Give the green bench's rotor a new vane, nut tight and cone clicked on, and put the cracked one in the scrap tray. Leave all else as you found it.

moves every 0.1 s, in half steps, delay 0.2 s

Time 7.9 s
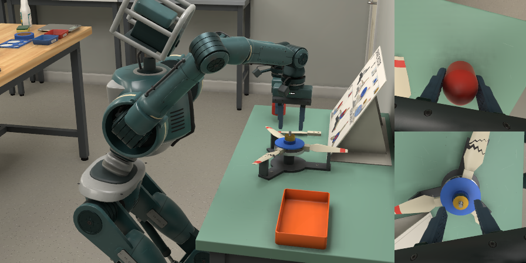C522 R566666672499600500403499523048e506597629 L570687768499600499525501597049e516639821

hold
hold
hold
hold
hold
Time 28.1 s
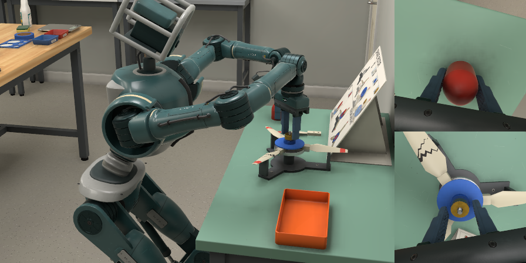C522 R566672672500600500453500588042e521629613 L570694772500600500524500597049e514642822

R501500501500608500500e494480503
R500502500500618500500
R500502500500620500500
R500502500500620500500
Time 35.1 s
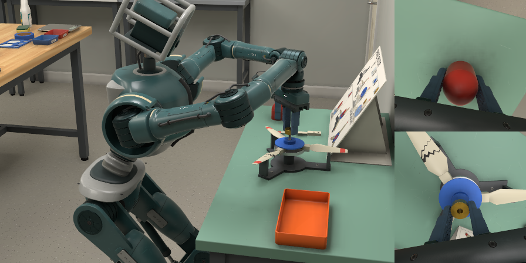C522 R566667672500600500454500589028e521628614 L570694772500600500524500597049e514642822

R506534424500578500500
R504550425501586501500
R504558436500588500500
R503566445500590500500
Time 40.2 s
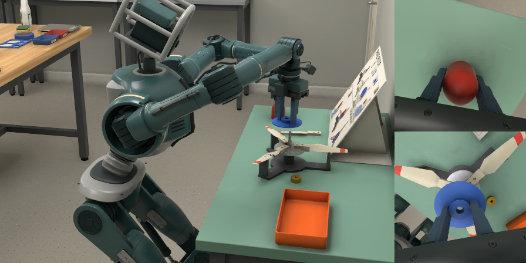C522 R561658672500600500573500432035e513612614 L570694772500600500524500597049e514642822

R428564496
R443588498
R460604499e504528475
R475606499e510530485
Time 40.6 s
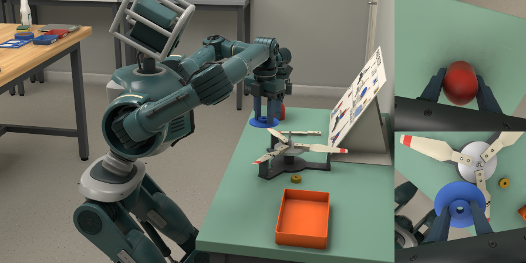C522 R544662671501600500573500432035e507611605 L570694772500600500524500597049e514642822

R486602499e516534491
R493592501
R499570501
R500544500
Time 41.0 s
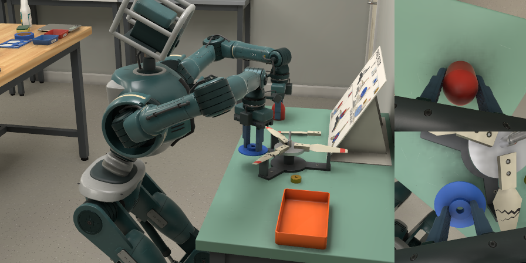C522 R538684670500600500573500432035e509618601 L570694772500600500524500597049e514642822

R500520500
R500506500
hold
hold
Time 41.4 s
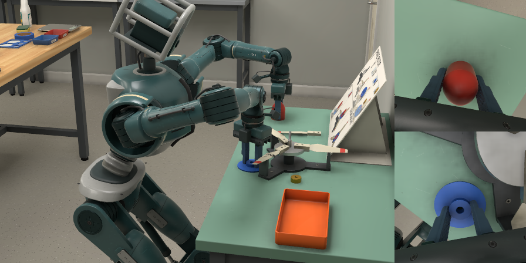C522 R537694670500600500573500432035e512622601 L570694772500600500524500597049e514642822

R500502500500500500514
hold
hold
hold
R503486500
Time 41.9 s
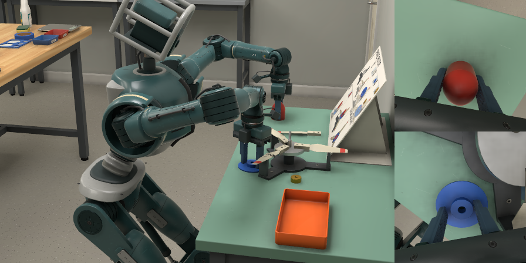C522 R537695670500600500573500432046e512623601 L570694772500600500524500597049e514642822

R503458500
R507432499500500500487
R513416496
R527414491
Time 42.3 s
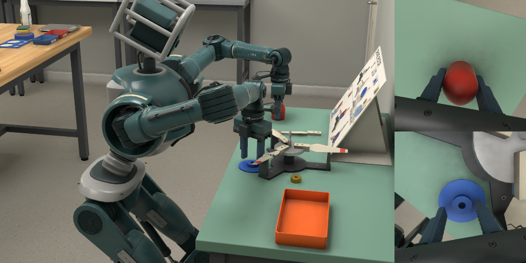C522 R538689670500600500573500432047e511621601 L570694772500600500524500597049e514642822

R544424486500500500500e488476505
R559448481e498486510
R567478476
R562512478
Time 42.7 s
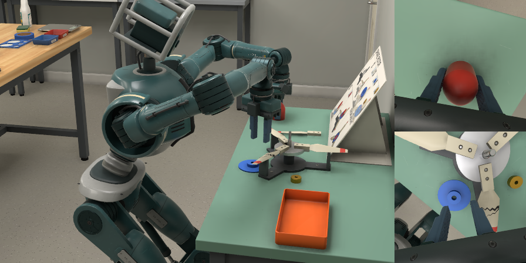C522 R543673668500600501573500432036e508615601 L570694772500600500524500597049e514642822

R547538483
R530546491
R514544495
R504530499
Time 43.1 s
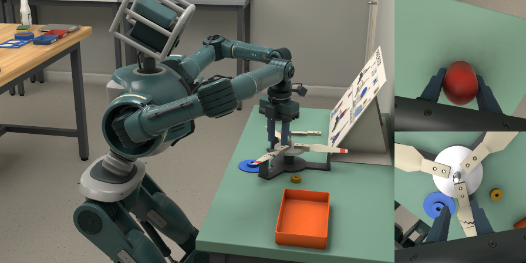C522 R556675664500600501573501432036e511618603 L570694772500600500524500597049e514642822

R500514500
hold
hold
hold
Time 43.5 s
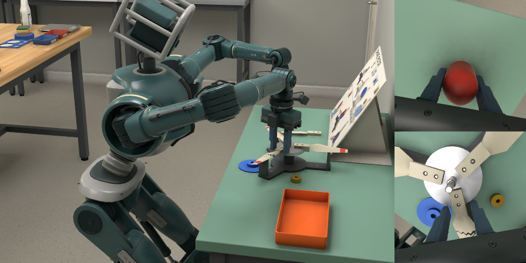C522 R557680663500600500573500432036e512621603 L570694772500600500524500597049e514642822

L499504499500500500510
R501500501500500500464 L499500499500500500514
hold
hold
hold
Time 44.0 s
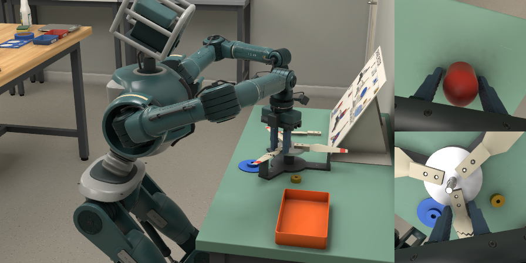C522 R558680663500600500573500432025e512621603 L570694772500600500524500597063e514642822

hold
hold
R500496500 L500494500
R500480497 L500470500
R502464490 L501444499500498500500
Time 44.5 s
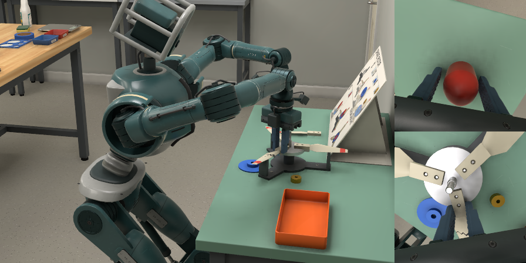C522 R558680663500600500573500432019e512621603 L570694771500600500524500597063e514642822

R503464462 L501424499500488500500
R508474432500496500500 L501416499499470501475
R510486408500488500500 L505410493499442501500
R511496400500480500500e464512449 L508412488501416501500
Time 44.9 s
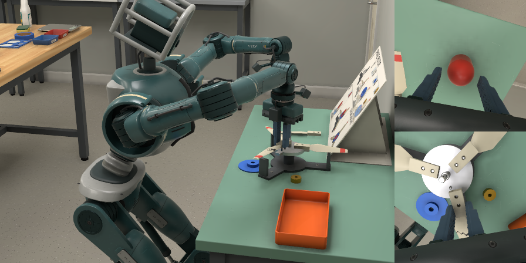C522 R558674658500600500574500432019e510619601 L570681772500600500517500598063e515640822

R511506397499474501500e464516452 L514420476501404501500
R511510397499472501500e468522456 L518432467500402500500
R511516397500470500500e468524459 L527454456500402500500
R512520399500468500500 L533474447500402500500e530448456
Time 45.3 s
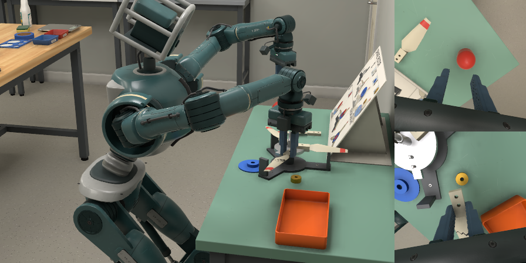C522 R560673640500600501582500443019e503622590 L572664769500600500466500594038e519632817

R512524399500468500500 L535496443499402501500e530456456
R512530401500470500500 L533512445499402501500e531468457
R511536403499474499500 L533526447500402500500e530476459
R512544410497480500500 L532532449500402500500e528482460
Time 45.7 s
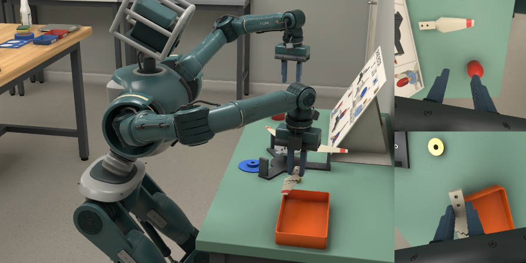C522 R563678615500600501594501465019e496628582 L579658756500600500408500539038e525621808

R508552430499488501500 L530538453500402500500e527486461
R506556454 L529544454499402499500e527488461
R502550476 L529550454499402499500e531502466
R500538492 L527556456500402500500e537514466
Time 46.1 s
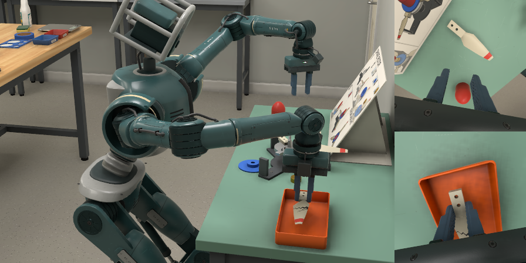C522 R565688598499600501597501478019e493634578 L586666746500600501405500468038e532617799

R501520501 L527564459500402500500
R500506503 L526570460500404500500e534524469
L518570470499420499500e529528478
R499504501500500500500 L512564481499442499500
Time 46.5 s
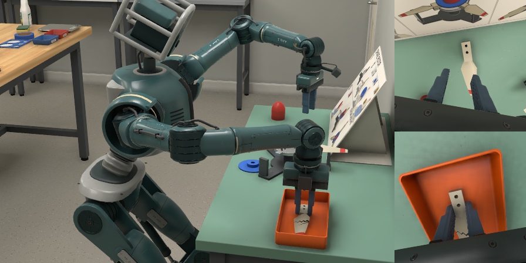C522 R566694596500600500597500477019e493637577 L591678736500600501450501413038e539618791

L506538492500468500500
hold
hold
hold
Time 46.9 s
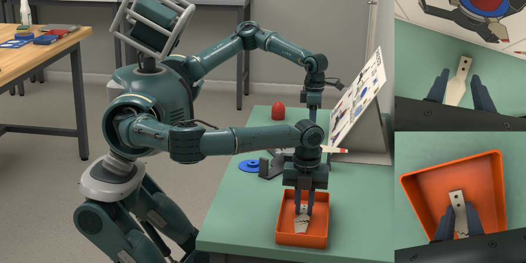C522 R566694596500600500597500477019e493637577 L594689733500600501484500401038e543623787

hold
R500502500500500500510 L500500500
R500500500500500500514
hold
hold
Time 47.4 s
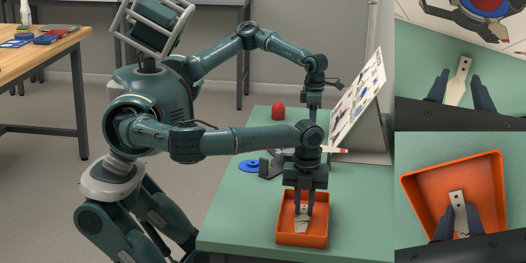C522 R566694596500600500597500477025e493637577 L594689733500600500484500401038e543623787

hold
R500496500 L500502500
R500474500 L496512498499506499500
R499446496500500500521 L493526495499510499500
R496424487 L493530495499508499500
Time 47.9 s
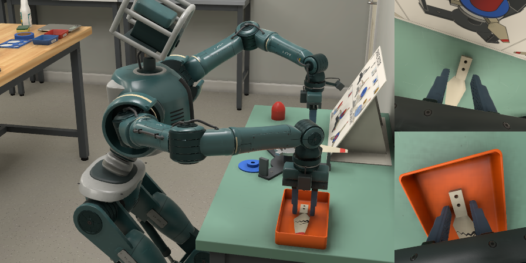C522 R566694596500600500597500477033e492637577 L594689733500600500484500401038e543623787

R492416474 L496526498500504500500
R490416466 L499514501
R489418461
R490434466501500501500
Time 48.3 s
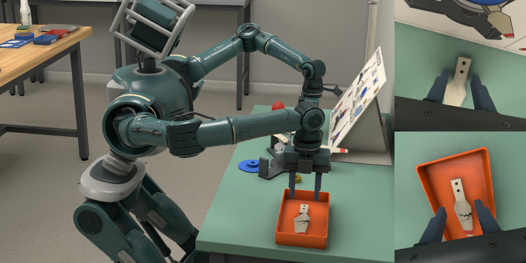C522 R565679593500600500597500477054e491632577 L592695732500600500479500402038e544625788

R492452474
R495476486
hold
hold
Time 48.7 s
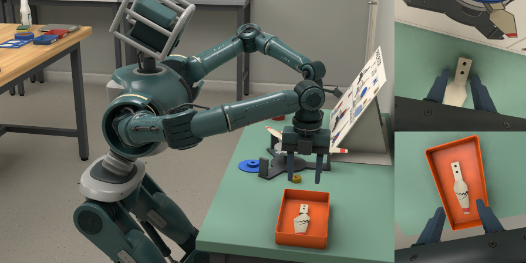C522 R563665586500600501597500477054e490628578 L592695732500600500479500402038e544625788

hold
hold
L500500500500500500462
hold
hold
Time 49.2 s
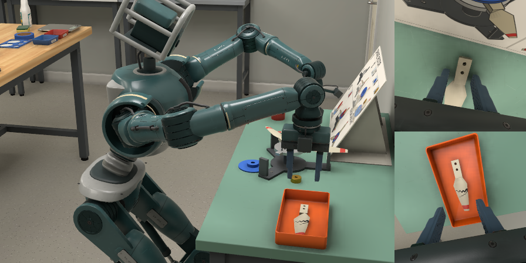C522 R562664585500600501597500477054e490627578 L592695732500600500479500402038e544625788

hold
hold
hold
L499496499
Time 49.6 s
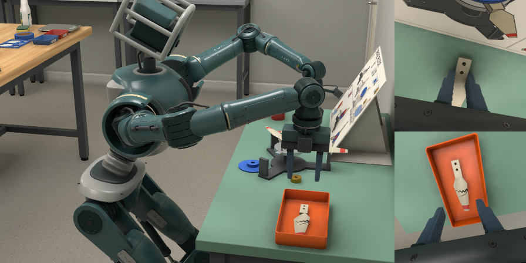C522 R562664585500600501597500477054e490627578 L592695732500600500479500402019e544625788

L496472490
L490444477
L476430454
L464432432
L461438419501496501500e500458450
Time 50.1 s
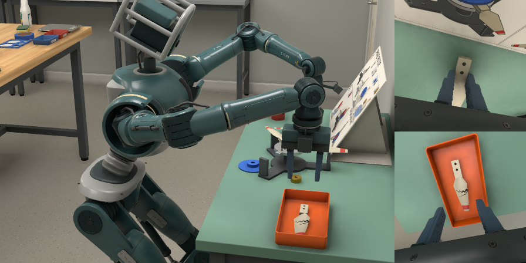C522 R563664585500600501597500477054e490627578 L591689730501600500479500402019e544623787

L458444414499490501500e499458443
L455450411499476501500
R500498500 L454454409499460501500
L455456408500448500500
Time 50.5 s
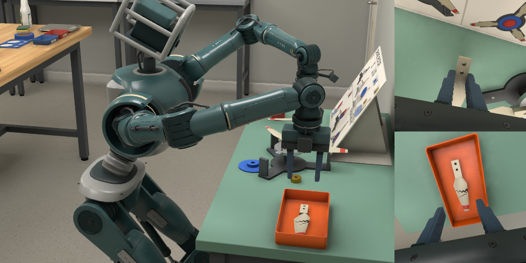C522 R562664585500600501597500477054e490628578 L583676714500600500482500402019e543614777

L455460405500442500500
L454466403499438501500
L453470405499438501500
L451474403500440500500e474468413
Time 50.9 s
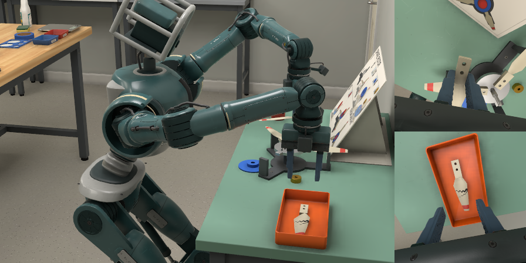C522 R562664585500600501597500477054e490627578 L573666694500600500518500402019e542606762

L451484403500442500500e469474411
L457500412500452500500
L466518428499462501500
L479538457497476500500
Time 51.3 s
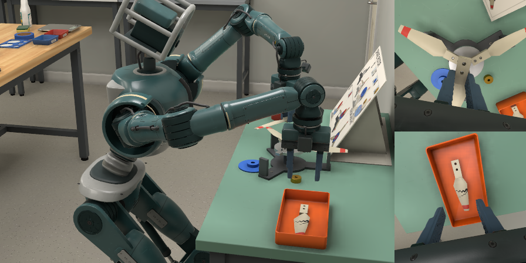C522 R562664585500600501597500477054e490627578 L563661673500600501559500419019e537600743

L492556483
L499560496500498500500
L500554500
L500532500
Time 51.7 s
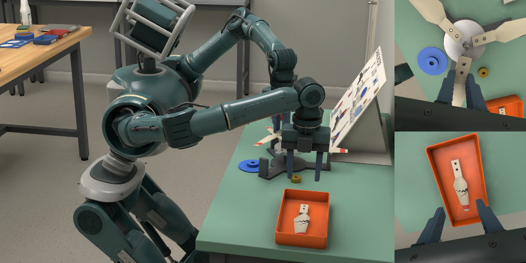C522 R562664585500600501597500477054e490627578 L558667663500600500573500432019e536601734

hold
hold
hold
hold
